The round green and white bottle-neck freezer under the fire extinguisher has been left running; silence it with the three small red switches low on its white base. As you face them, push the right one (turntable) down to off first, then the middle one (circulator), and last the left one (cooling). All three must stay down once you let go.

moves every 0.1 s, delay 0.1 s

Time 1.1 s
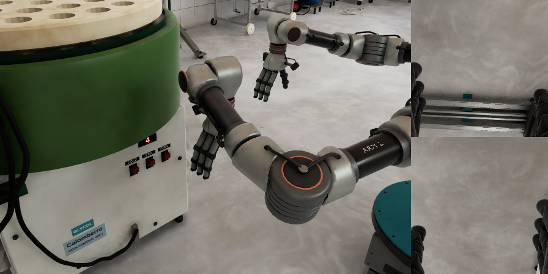C530 R563637566503600499427501432126t500425645i523574647m500574647r477574647e648598566 L511634453501600499573500569126t500576645i523426647m500426647r477426647e539599377

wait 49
Lt500498501i500501501m500501501r500501501
Lt500476509i500508504m500508504r500508504
Lt500442510i500530509m500530509r500530509
Lt500412498i500551509m500551509r500551509
Lt500404478i500550506m500550506r500550506
Li500534501m500534501r500534501
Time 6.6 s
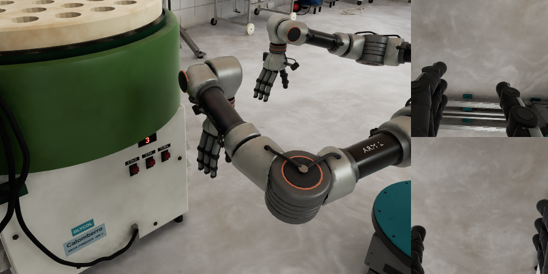C530 R563637566503600499427501432126t500425645i523574647m500574647r477574647e648598566 L511634453501600499573500569037t500516655i523461657m500461657r477461657e539599377

Li500516499m500516499r500516499
Lt500485490i500511498r500511498
Lt500492493i500510495m500523494r500510495
Lt500506500i500510481m500526481r500510481
Lt500514500i500507464m500520462r500507464
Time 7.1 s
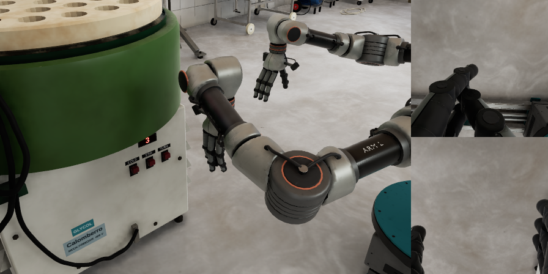C530 R563637567503600499427501432126t500425645i523574647m500574647r477574647e648598566 L511634453501600499573500569000t500481644i523492653m500472656r477492653e539599377

Lt500517500i500498459m500513455r500494459
Lt500519502i500491475m500513463r500491475
Lm500509479
Lt500508501i500495498m500500496r500495497
Lt500504501i500496497m500501497r500497496
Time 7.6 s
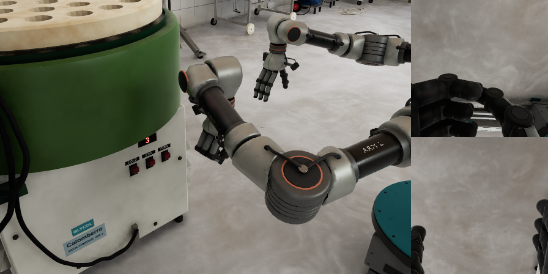C530 R563637566503600499427501432126t500425645i523574647m500574647r477574647e648598566 L511634453501600499573500569000t500499643i523492612m500486613r477491612e539599377

Lt500501501i500498497m500502496
hold
hold
hold
hold
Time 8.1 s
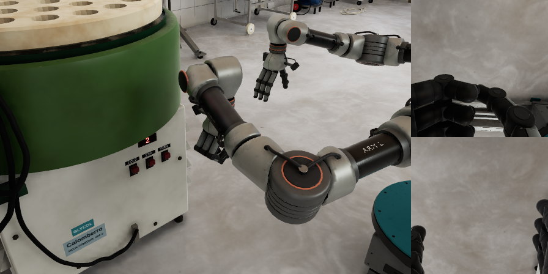C530 R563637566503600499427501432126t500425645i523574647m500574647r477574647e648598566 L511634453501600499573500568000t500501644i523489609m500488609r477489608e539599377

Lt500499501m500501499
hold
hold
hold
hold
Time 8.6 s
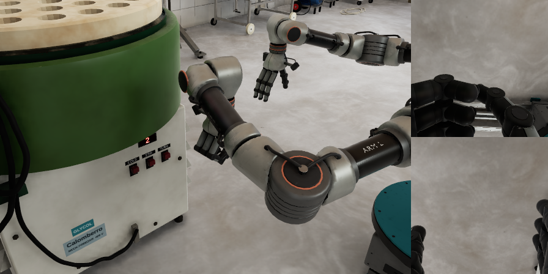C530 R563637566503600499427501432126t500425645i523574647m500574647r477574647e648598566 L511634453501600499573500569000t500500645i523489609m500488608r477489608e539599377

hold
hold
hold
hold
hold
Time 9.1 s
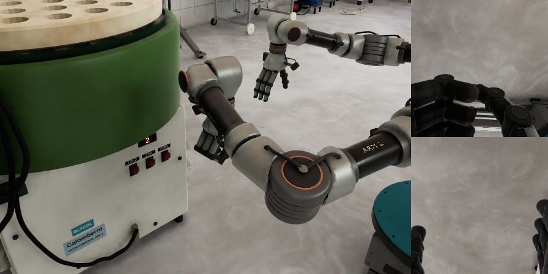C530 R563637566503600499427501432126t500425645i523574647m500574647r477574647e648598566 L511634453501600499573500569000t500500645i523489609m500489608r477489608e539599377

hold
hold
hold
hold
hold
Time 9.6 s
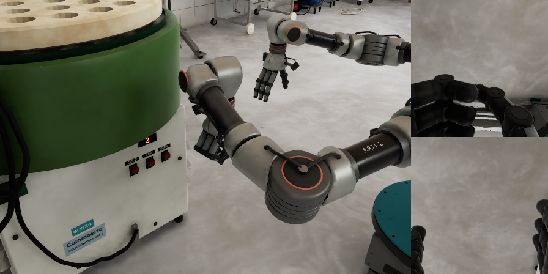C530 R563637566503600499427501432126t500425645i523574647m500574647r477574647e648598566 L511634453501600499573500569000t500500645i523489609m500489608r477489608e539599377

hold
hold
hold
hold
hold
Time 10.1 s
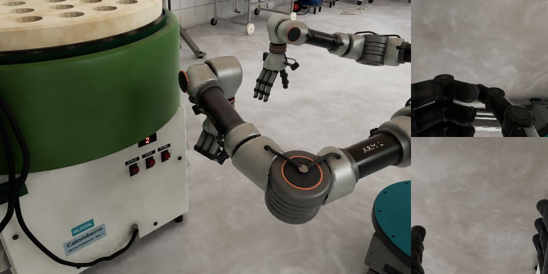C530 R563637566503600499427501432126t500425645i523574647m500574647r477574647e648598566 L511634453501600499573500569000t500500645i523489609m500489608r477489608e539599377

hold
hold
hold
hold
hold
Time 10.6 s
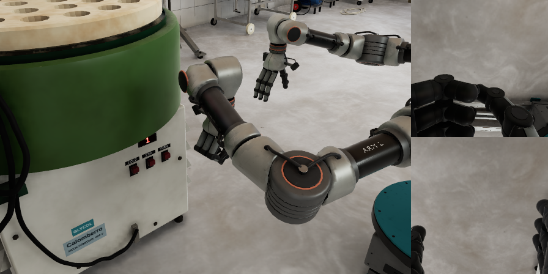C530 R563637566503600499427501432126t500425645i523574647m500574647r477574647e648598566 L511634453501600499573500569000t500500645i523489609m500489608r477489608e539599377

hold
hold
hold
hold
hold
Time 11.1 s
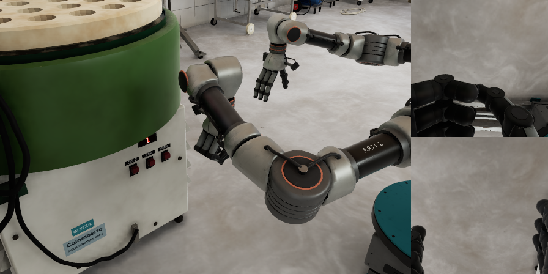C530 R563637566503600499427501432126t500425645i523574647m500574647r477574647e648598566 L511634453501600499573500569000t500500645i523489609m500489608r477489608e539599377

hold
hold
L499500501501499500500
L497501502503497500500
L496502504504496500500
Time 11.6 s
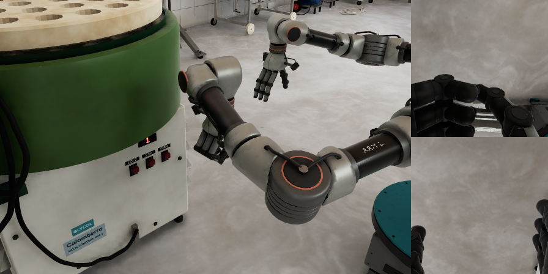C530 R563637567503600499426501432126t500425645i523574647m500574647r477574647e648598566 L511634453501600500572499569000t500500645i523489609m500489608r477489608e539599377

L496503505505495500500
L495504506506495500500
L494504506506494499500
L494505507507493499500
L493505508508493500500
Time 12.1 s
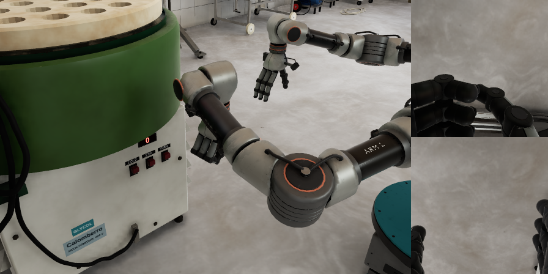C530 R563637567503600499427501432126t500425645i523574647m500574647r477574647e648598566 L508636457502599511564491576000t500500645i523489609m500489608r477489608e540600376

L493505509509492500500
L492506509510491500500
L491506510510491500500
L491506511510491500500
L491506511511490500500
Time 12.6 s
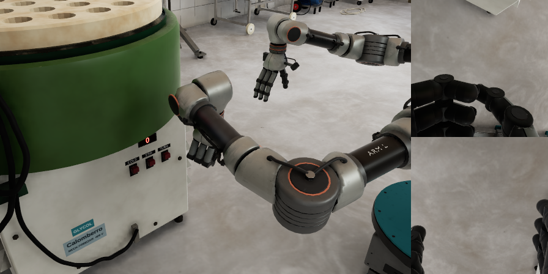C530 R563637566503600499427501432126t500425645i523574647m500574647r477574647e648598566 L503639463499596528551476583000t500500645i523489609m500489608r477489608e541600373

L491506511511489499500
L490507511511489499500
L489509512512489500500
L489509512512489500500
L490508513512489500500
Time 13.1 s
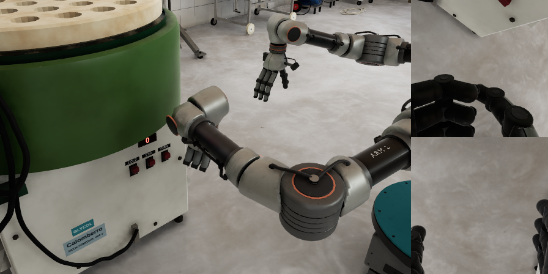C530 R563637566503600499427501432126t500425645i523574647m500574647r477574647e648598566 L497643470492587548531456584000t500500645i523489609m500489608r477489608e543601369

L490508513513489500500
L491507513513488500500
L491507513513488500500
L492507513512489500500
L492508513512489500500
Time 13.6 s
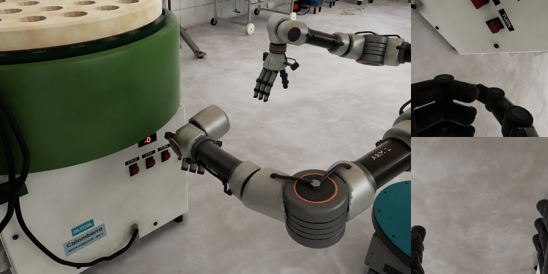C530 R563637567503600499427501432126t500425645i523574647m500574647r477574647e648598566 L491646477482575563515439577000t500500645i523489609m500489608r477489608e545603367

L491508513513488500500
L490508513512488500500
L490508514512489500500
L490508514512489500500
L491508513511489499500
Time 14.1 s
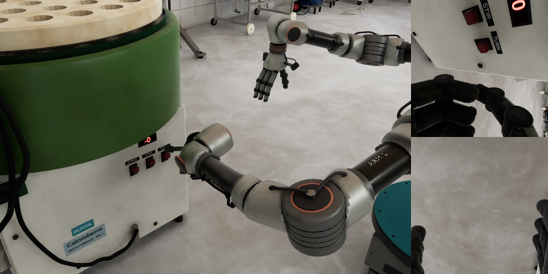C530 R563637567503600499426501432126t500425645i523574647m500574647r477574647e648598566 L485649485468560573498422563000t500500645i523489609m500489608r477489608e546608368

L491507512510490499500
L492507512510491500500
L492507511510491500500
L491507509509491500500
L492507509508491500500
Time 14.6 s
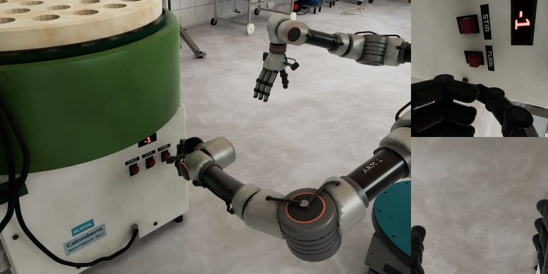C530 R563637566503600499427501432126t500425645i523574647m500574647r477574647e648598566 L480653491455545577487412545000t500500645i523489609m500489608r477489608e546617373

L494506510508492500500
L494505509507493500500
L494505507507493500500
L495505506506494500500
L495503506505495500500
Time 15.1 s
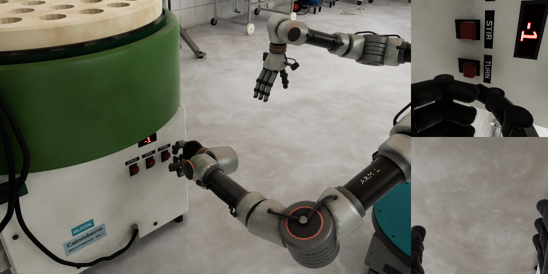C530 R563637566503600499427501432126t500425645i523574647m500574647r477574647e648598566 L476655496444535575482406529000t500500645i523489609m500489608r477489608e549629378

L496502505504495499500
L497502504503496500500
L498501502
hold
hold
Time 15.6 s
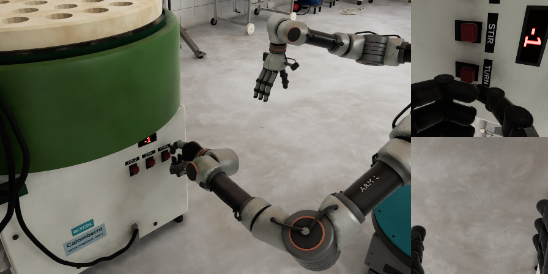C530 R563637566503600499427501432126t500425645i523574647m500574647r477574647e648598566 L474656498440531574480405523000t500500645i523489609m500489608r477489608e552637382

hold
hold
hold
hold
hold
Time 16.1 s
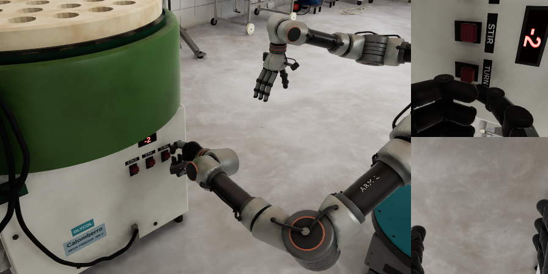C530 R563637567503600499427501432126t500425645i523574647m500574647r477574647e648598566 L474656498440531574480405523000t500500645i523489609m500489608r477489608e552637382

hold
hold
hold
hold
hold
